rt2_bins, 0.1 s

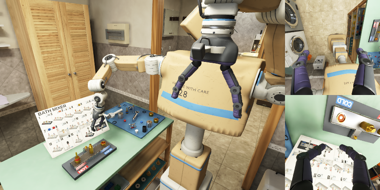R 262 -542 148, 6 -20 -98, 97 24 1, 37, tips 0 -27 146, 0 27 147. L 386 120 595, 1 0 -100, 0 -100 0, 126, tips 0 75 146, 0 -74 147. Base. Camera 739 219 759, -71 -58 -40, -63 77 1

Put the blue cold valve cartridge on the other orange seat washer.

0 111 122 127 128 128 114 178 128 128 128 128 128 128 128 128 128 128 128 128 0 128 128 128 128 128 128 128 128 128
